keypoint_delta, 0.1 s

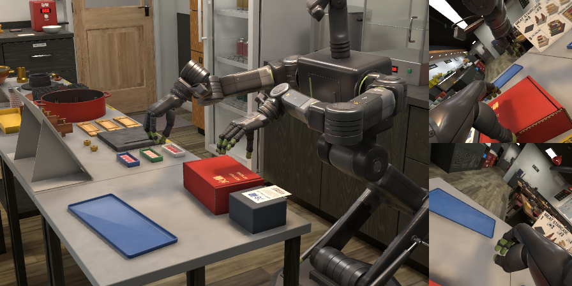R -171 512 1604, -11 99 -5, -90 -12 -42, 5, tips 15 37 124, 21 57 126, 4 56 125, -13 57 121, -27 59 109. L 55 549 1585, -29 94 -15, 85 33 42, 90, tips 15 6 125, 21 -99 125, 4 -99 125, -13 -100 122, -28 -99 105. Base. Camera 1443, 0 31 95, 100 1 0

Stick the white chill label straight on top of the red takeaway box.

R498502499496499498504500502t500500500i500500500m500501500r500500500l500500500 L498501499496499498504502502t500500500i500501500m500500500r500500500l500500500 B491501500
